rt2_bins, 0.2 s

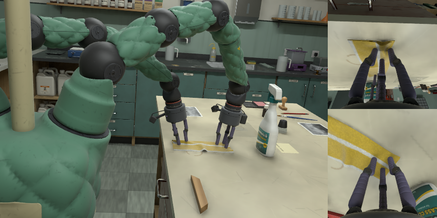R 387 -629 17, 5 12 -99, 87 -50 -2, 31. L 397 -458 19, 4 -26 -96, 87 48 -10, 30. Camera -775 -280 498, 95 -8 -29, -6 -100 7

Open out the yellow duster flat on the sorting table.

0 130 129 128 129 127 128 155 128 129 128 129 127 128 185
